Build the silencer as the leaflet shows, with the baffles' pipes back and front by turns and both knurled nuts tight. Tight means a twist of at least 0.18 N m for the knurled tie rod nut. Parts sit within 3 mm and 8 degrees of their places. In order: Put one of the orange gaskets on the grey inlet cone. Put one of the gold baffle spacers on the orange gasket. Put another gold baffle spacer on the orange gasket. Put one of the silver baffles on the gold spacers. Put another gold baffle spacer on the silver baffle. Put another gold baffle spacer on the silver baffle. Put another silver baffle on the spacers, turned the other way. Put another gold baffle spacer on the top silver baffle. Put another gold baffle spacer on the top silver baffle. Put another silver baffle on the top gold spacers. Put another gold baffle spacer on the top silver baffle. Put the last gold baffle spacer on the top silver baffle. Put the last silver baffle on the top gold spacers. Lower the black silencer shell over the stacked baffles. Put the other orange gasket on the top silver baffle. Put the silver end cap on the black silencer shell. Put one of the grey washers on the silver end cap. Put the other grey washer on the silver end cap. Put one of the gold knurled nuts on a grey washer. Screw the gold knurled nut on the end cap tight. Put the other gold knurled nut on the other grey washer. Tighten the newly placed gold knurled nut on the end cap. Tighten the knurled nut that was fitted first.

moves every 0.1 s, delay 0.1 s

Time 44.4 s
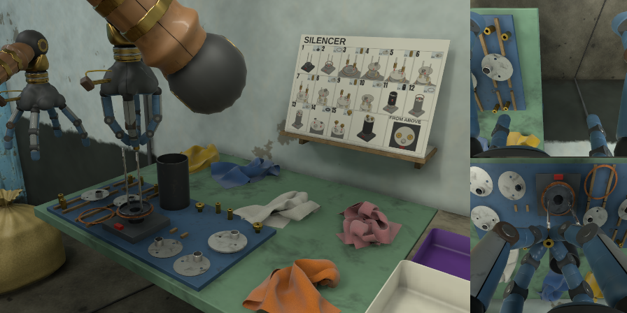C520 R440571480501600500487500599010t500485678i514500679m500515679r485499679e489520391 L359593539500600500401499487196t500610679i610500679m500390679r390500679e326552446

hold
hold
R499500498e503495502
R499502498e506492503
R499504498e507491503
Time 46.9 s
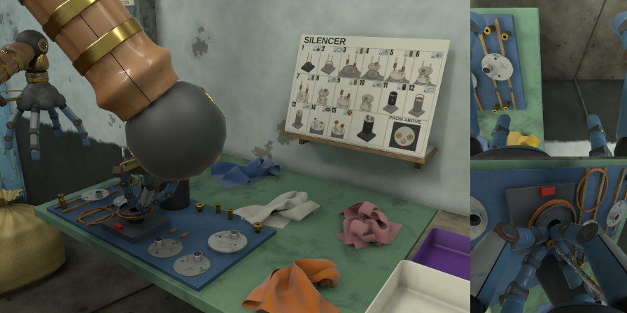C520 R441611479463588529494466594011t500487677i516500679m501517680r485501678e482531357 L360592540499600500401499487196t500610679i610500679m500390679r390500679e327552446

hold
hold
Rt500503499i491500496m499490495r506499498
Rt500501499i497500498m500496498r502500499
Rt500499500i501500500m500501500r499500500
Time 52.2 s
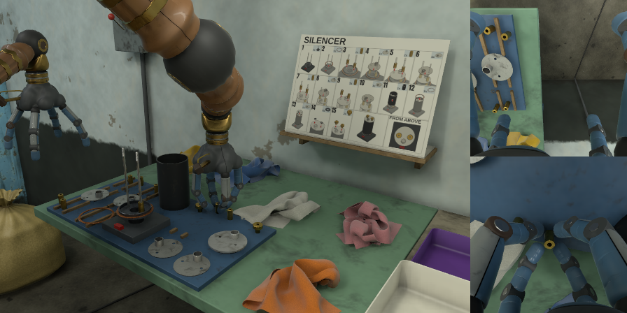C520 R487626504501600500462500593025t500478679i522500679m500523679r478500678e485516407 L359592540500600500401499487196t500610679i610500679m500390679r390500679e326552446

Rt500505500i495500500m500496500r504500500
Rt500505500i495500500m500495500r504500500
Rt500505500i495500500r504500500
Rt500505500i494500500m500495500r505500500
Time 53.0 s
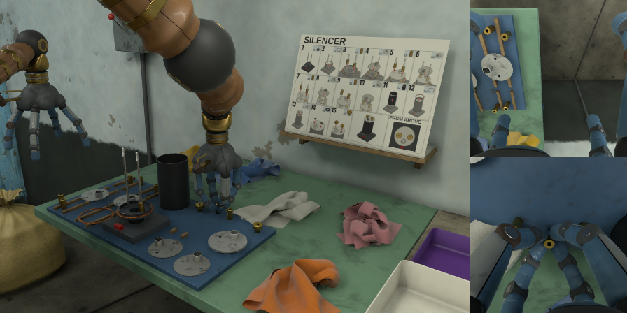C520 R487625504501600500462500593011t500486679i515500679m500517679r484500679e485516407 L359592540500600500401499487196t500610679i610500679m500390679r390500679e326552446

R499487499i491500495
R498474498t500505497e511491496
R496462498500497500500
R493455497500495500500
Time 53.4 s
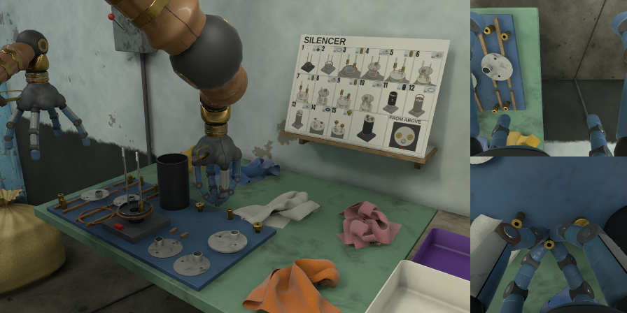C520 R487618504501600500462500592010t500487678i514500678m500516679r485500678e488514405 L359592540500600500401499487196t500610679i610500679m500390679r390500679e326552446

R485453494500494500500
R476455492499493501500e513490493
R467462490499493501500e509492496
R462469488499494500500e505496498
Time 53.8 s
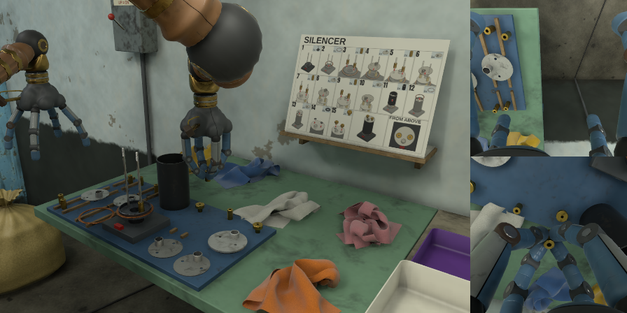C520 R479599501501600501453500588010t500487678i514500678m500516678r485500678e494510399 L359592540500600500401499487196t500610679i610500679m500390679r390500679e326552446

R458473487499494500500
R457473488499493501500
R457474488499494501500
R456475488499494501500
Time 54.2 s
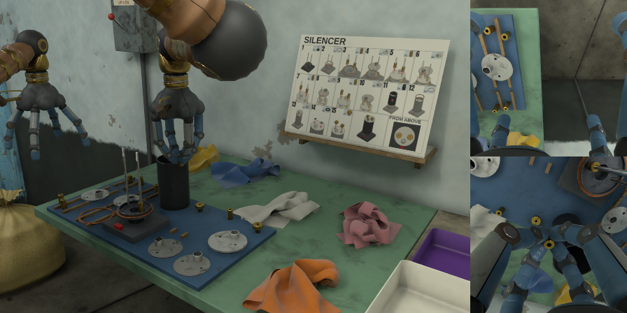C520 R462586496501600501445500584010t500487678i514500678m500516678r485500678e496510397 L359592540500600500401499487196t500610679i610500679m500390679r390500679e326552446

R455476488499494501500e497497511
R455475488499494500500
R455474487499494500500
R457476487499494501500
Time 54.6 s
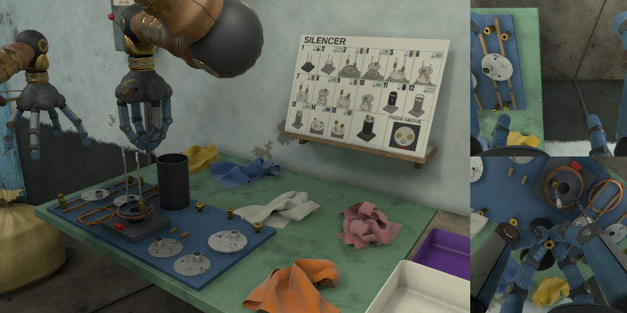C520 R443576491502600501438500578010t500487678i514500678m500516678r485500678e495509400 L359592540499600500401499487196t500610679i610500679m500390679r390500679e326552446

R466486490499495501500
R476496493499496500500
R488500496
R496500498
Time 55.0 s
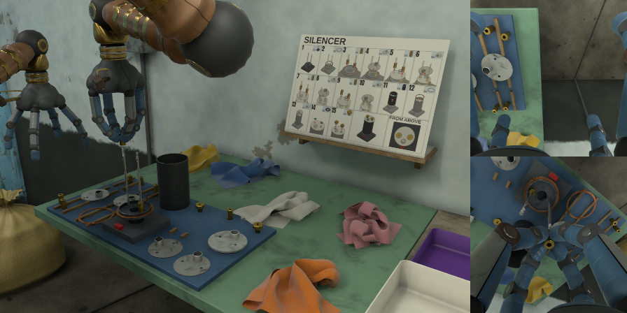C520 R430571488501600500433501574010t500487678i514500678m500516678r485500678e492510405 L359592540500600500401499487196t500610679i610500679m500390679r390500679e326552446

R500500499500500501500
hold
hold
R501500499
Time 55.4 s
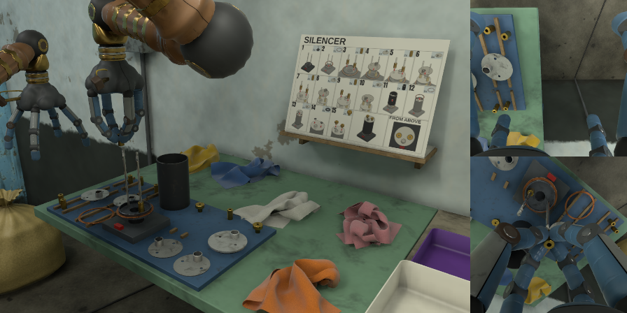C520 R430571488501600500433500574010t500487678i514500678m500516678r485500678e492510405 L359592540500600500401499487196t500610679i610500679m500390679r390500679e327552446

R502502499
R502504499
R501505499
R500505499
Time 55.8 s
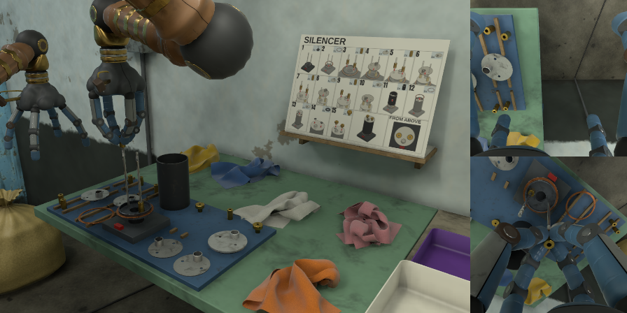C520 R430572488501600500433500574010t500487678i514500678m500516678r485500678e492510405 L359592540500600500401499487196t500610679i610500679m500390679r390500679e326552446

R500504499
hold
hold
hold
R500512498
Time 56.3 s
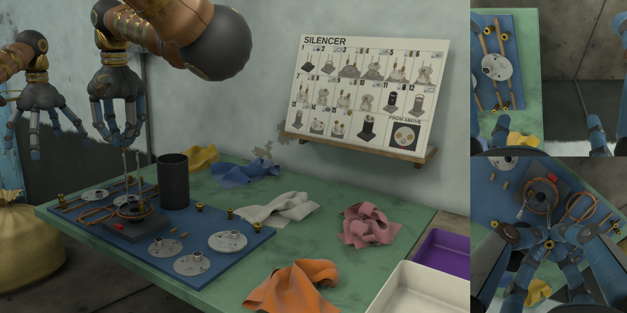C520 R430574488501600500433500574010t500487678i514500678m500516678r485500678e491511404 L359592540500600500401499487196t500610679i610500679m500390679r390500679e326552446

R500525498500500499500e496506497
R498532498500500493500e492504507
R497534499500500486500i492500497r508501496e486502519
R495535500499500480500e479502528
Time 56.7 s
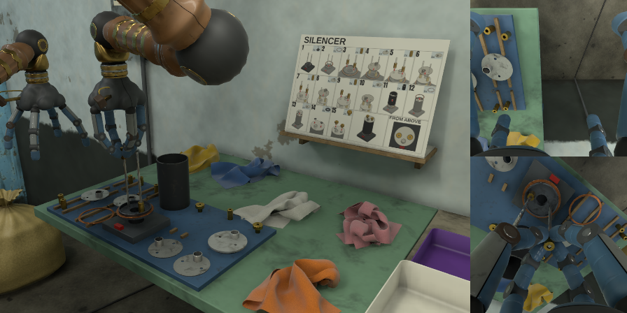C520 R430583488505600500433503574010t500487678i514500678m500517678r485500678e489513405 L359592540500600500401499487196t500610679i610500679m500390679r390500679e326552446

R495534499499500477500e472502535
R495534499499500476500e467503536
R496533498500500477500e464505533
R497531498500500484500
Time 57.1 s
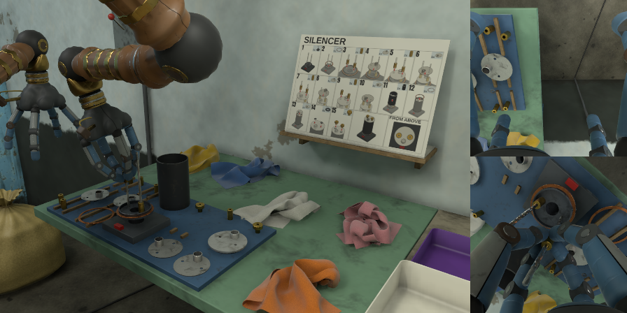C520 R430598488535594498438525574011t500486679i514500679m500516678r484500679e478514418 L359593540499600500401499487196t500610679i610500679m500390679r390500679e326552446

R499528498500500493500
R500521498501499498500i494502497m501492497r511500494
R501513497
R501507498
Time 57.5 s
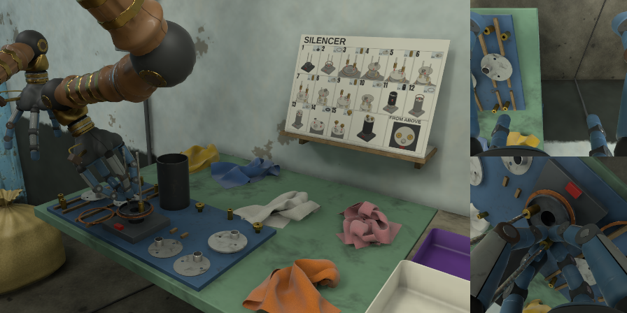C520 R429610488549587497442535574011t500485679i513500679m499516678r483500679e469517423 L359593540500600500401500487196t500610679i610500679m500390679r390500679e327552446

hold
hold
hold
Rt500505497i496501497m500494497r509500495
Rt500502499i499500499m500498499r503500498
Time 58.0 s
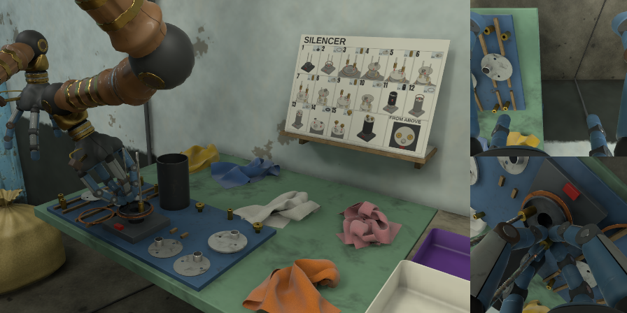C520 R429612488549587498441534574011t500485679i513500679m499516678r483500679e469518423 L359593540500600500401500487196t500610679i610500679m500390679r390500679e327552446

Rt500499500i501500500m500501500r499500500
Rt500499500m500501500r499500500
Rt500498500i502500500m500502500r498500500
Rt500498500i502500500m500502500r498500500
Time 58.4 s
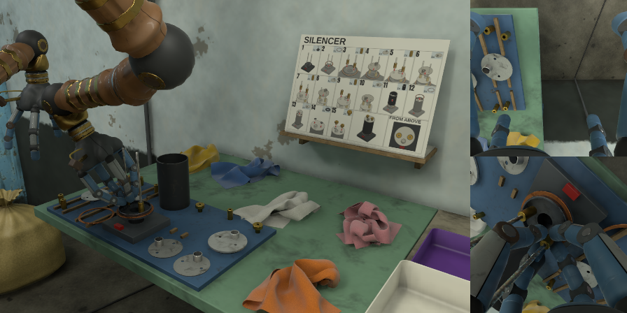C520 R429612488549587498441534574014t500484679i515500679m499517679r481500680e469518423 L359593540500600500401500487196t500610679i610500679m500390679r390500679e327552446

Rt500494500i507500500m500506500r495500500
Ri507500500m500506500r496500499
Rm501504500r498500499
Rm501501500
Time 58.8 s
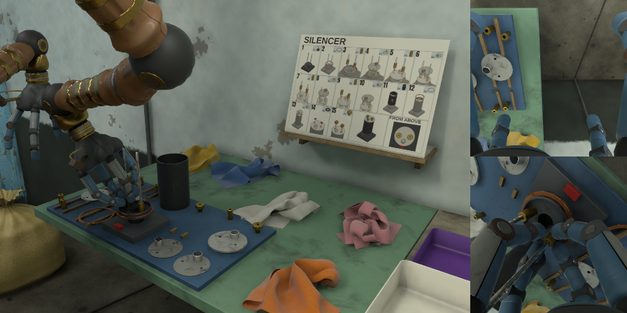C520 R430612488549587498441534574024t500479679i520500678m499522679r477500679e469518423 L359593540500600500401500487196t500610679i610500679m500390679r390500679e327552446

R500497498
R500485499m500499500
R500472499500500501500
R502465499500501509500e523489491
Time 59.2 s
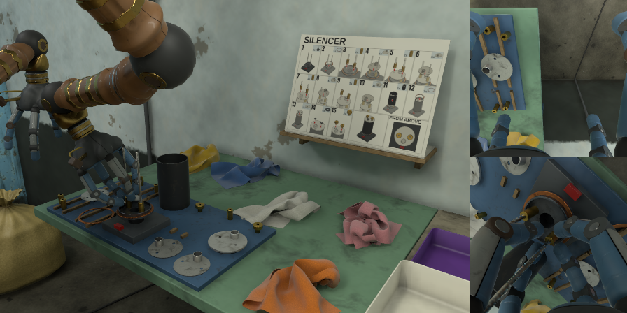C520 R429611488549587498441534573026t500477679i523500679m500523679r477500679e469517423 L359593540500600500401500487196t500610679i610500679m500390679r390500679e327552446

R505464499501501518500e534490478
R507463499501500524500e537493468
R506464498501500525500e532497465
R505464498501500523500e526497468
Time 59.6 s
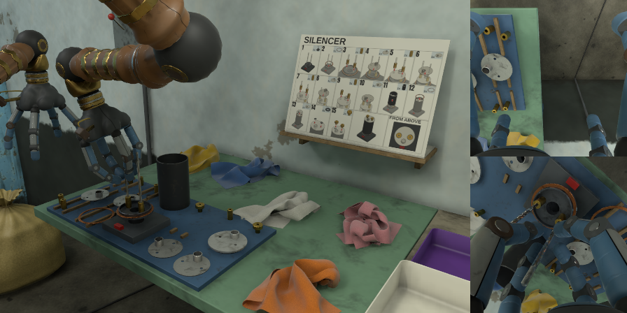C520 R430596488533595499437523574026t500477679i523500679m500523679r477500679e482513414 L359593540500600500401500487196t500610679i610500679m500390679r390500679e326552446

R504464498501500520500
R508462492500499512500
R514463485500498504500
R523475476500496501500
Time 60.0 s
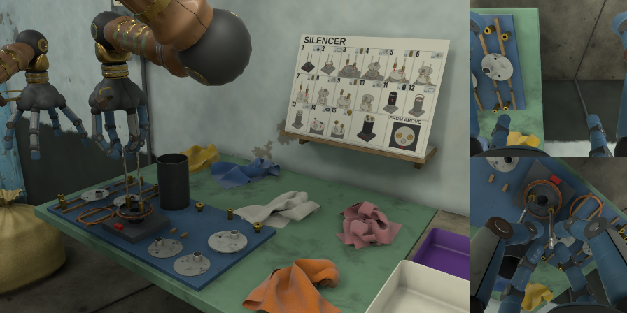C520 R432579486501600501432500573026t500477679i523500679m500523679r477500679e492512402 L359592540500600500401500487196t500610679i610500679m500390679r390500679e327552446

R531489469499494500500e523490467
R534500464499493500500e523490461
R533507464499492500500
R527520469499491500500
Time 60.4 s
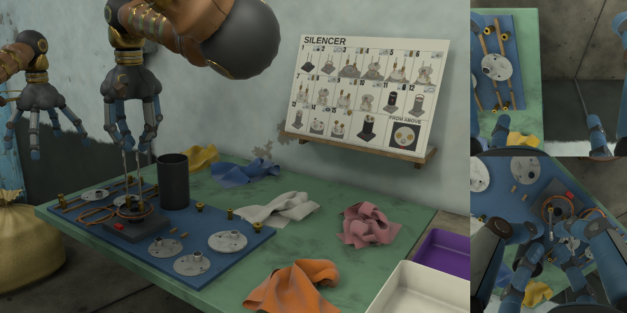C520 R444572474501600501426500568026t500477679i523500679m500523679r477500679e501508388 L359592540500600500401500487196t500610679i610500679m500390679r390500679e326552446

R521531477499491500500
R512537486499493500500
R505534494500495500500
R501521498500497500500
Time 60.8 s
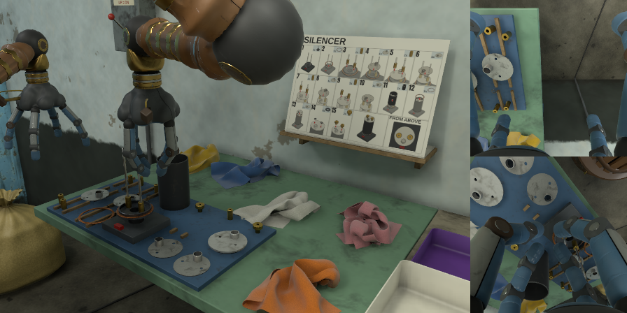C520 R453585464500600500418500558026t500477679i523500679m500523679r477500679e505508374 L360592539500600500401499487196t500610679i610500679m500390679r390500679e327552446

hold
R499499499
hold
R499497499t500498499i502500500m500502500r498500500
